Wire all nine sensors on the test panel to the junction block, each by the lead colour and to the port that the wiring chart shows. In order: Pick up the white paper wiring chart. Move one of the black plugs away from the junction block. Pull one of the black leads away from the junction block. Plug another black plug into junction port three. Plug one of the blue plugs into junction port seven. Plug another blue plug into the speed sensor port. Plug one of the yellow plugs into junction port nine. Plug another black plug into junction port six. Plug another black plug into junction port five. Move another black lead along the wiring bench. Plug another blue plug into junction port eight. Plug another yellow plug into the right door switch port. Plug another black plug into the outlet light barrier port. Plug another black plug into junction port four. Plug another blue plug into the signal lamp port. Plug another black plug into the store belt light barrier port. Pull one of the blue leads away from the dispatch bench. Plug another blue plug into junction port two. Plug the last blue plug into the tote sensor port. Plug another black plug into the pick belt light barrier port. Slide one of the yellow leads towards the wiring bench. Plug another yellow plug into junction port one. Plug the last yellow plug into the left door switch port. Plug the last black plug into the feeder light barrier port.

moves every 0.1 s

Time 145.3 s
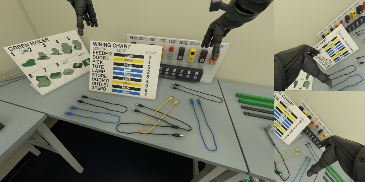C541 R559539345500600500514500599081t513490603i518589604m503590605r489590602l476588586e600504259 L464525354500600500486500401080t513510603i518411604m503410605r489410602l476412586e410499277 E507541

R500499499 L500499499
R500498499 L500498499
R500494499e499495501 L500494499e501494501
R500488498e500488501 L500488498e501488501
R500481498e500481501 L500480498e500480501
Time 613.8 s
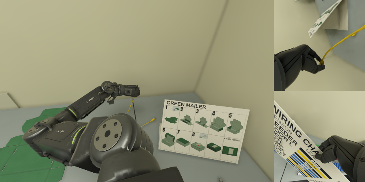C537 R595539064482598507592519467000t512534604i518543605m504543604r490542602l477542591e532514117 L502612396538544582409501541002t513471604i513450605m505462553r491465547l482465543e429589307 E577537

L475435497512506494500e514532487
L476436498511506494500e518531497
L478438498511506494500e520527507
L480442498510505494500e515515512
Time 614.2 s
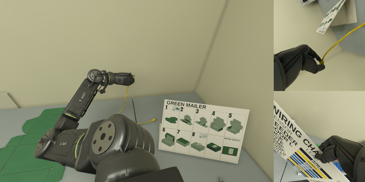C537 R595539064482598507592519467000t512534604i518543605m504543604r490542602l477542591e532514117 L493586395547528584413501549002t513471604i513450605m505462553r491465547l482465543e433598305 E577537

L482444498509505494500e507502513
L483445498508506494500e501492515
L484445497508506494500e499488516
L484445497508506494500e495482515
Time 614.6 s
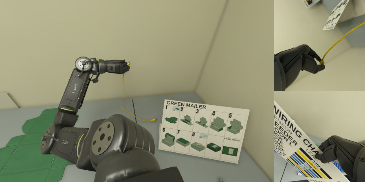C537 R595539064482598507592519467000t512534604i518543605m504543604r490542602l477542591e532514117 L488567393554517582416502554002t513471604i513450605m505462553r491465547l482465543e435597310 E577537

L485445497509506494500e494479516
L486445498508507495500e495478517
L486444498508507495500
L487445498508506494500
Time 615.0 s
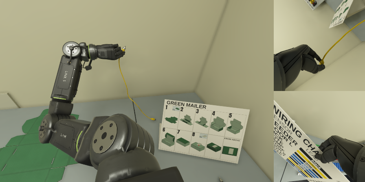C537 R595539064482598507592519467000t512534604i518543605m504543604r490542602l477542591e532514117 L484550392560508579420501560002t513471604i513450605m505462553r491465547l482465543e433590316 E577537

L488452498507505495500
L490462498506504495500
L494476499504503497500
Rt504531481
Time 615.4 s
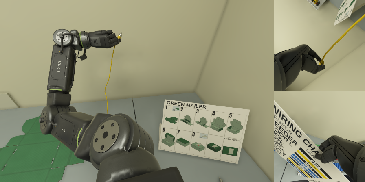C537 R595539064482598507592519467000t512534604i518543605m504543604r490542602l477542591e532514117 L480535391565499576424501565002t513471604i513450605m505462553r491465547l482465543e433584321 E577537

hold
hold
hold
hold
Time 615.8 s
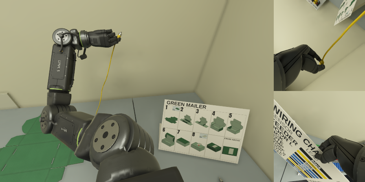C537 R595539064482598507592519467000t513534604i518544605m504543604r490542602l477542591e532514117 L480535391565498576424500565002t513471604i513450605m505462553r491465547l482465543e433584321 E577537

hold
hold
hold
hold
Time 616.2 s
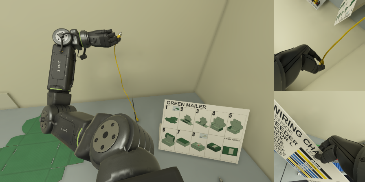C537 R595539064482598507592519467000t513534604i518544605m504543604r490542602l477542591e532514117 L480535391565498576424501565002t513471604i513450605m505462553r491465547l482465543e433584321 E577537

hold
hold
hold
hold
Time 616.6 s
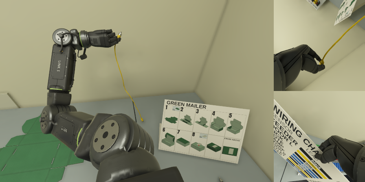C537 R595539064482598507592519467000t513534604i518544605m504543604r490542602l477542591e532514117 L480535391565498576424501565002t513471604i513450605m505462553r491465547l482465543e433584321 E577537

hold
hold
hold
hold
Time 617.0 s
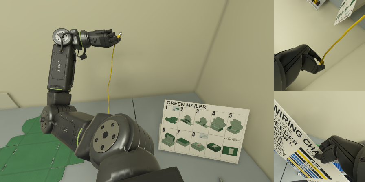C537 R595539064482598507592519467000t513534604i518544605m504543604r490542602l477542591e532514117 L480535391565498576424501565002t513471604i513450605m505462553r491465547l482465543e433584321 E577537

hold
hold
hold
hold
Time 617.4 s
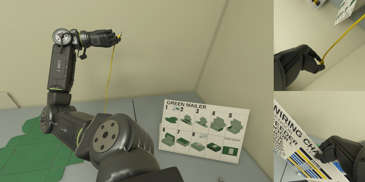C537 R595539064482598507592519467000t513534604i518544605m504543604r490542602l477542591e532514117 L480535391565498576424501565002t513471604i513450605m505462553r491465547l482465543e433584321 E577537

hold
hold
hold
hold
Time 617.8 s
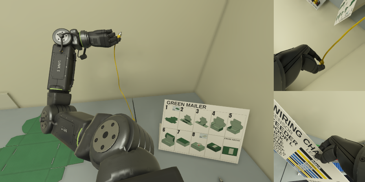C537 R595539064482598507592519467000t513534604i518544605m504543604r490542602l477542591e532514117 L480535391565498576424501565002t513471604i513450605m505462553r491465547l482465543e433584321 E577537

hold
Rt503530483m500493496
hold
hold
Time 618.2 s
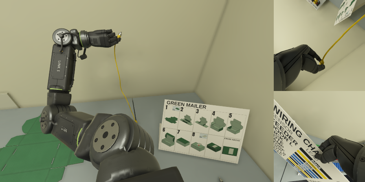C537 R595539064482598507592519467000t513534604i518543605m502543604r490542602l477542591e532514117 L480535391565498576424501565002t513471604i513450605m505462553r491465547l482465543e433584321 E577537

Rt503531482m501495497
hold
hold
B500499499
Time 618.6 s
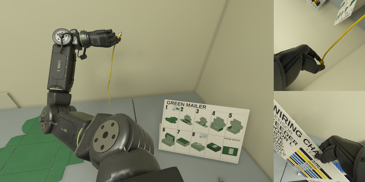C537 R595539064482598507592519467000t513534604i518544605m502543604r490542602l477542591e532514117 L480535391565498576424501565002t513471604i513450605m505462553r491465547l482465543e433584321 E577537

B498492495
B494482489
B490470482
B486460475
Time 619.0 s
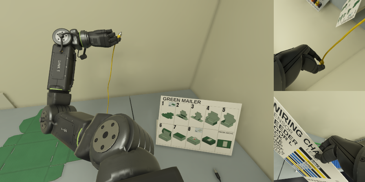C538 R595538064482598507592519467000t513534604i518543605m502543604r490542602l477542591e533514117 L480536390565499576424501565002t513471604i513450605m505462553r491465547l482465543e432583320 E577537

B483451469
B481445465
L498499499 B480442463
B479441463
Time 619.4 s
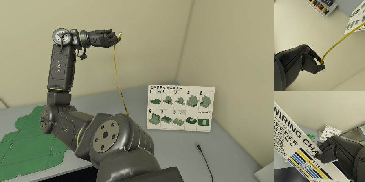C537 R595539064482598507592519467000t513534604i518544605m502543604r490542602l477542591e534514121 L480534391565498576424500565002t513471604i513450605m505462553r491465547l482465543e432584324 E577537

B479441463
B480444465
B482450468
B485458473
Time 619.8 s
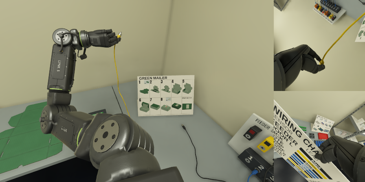C537 R595539064482598508592519467000t513534604i518544605m502543604r490542602l477542591e532514118 L480534391565498576424500565002t513471604i513450605m505462553r491465547l482465543e433584322 E577537

B489467479
B493477486
Ri498478487m502494497r500498499
Lt500486495r500499499
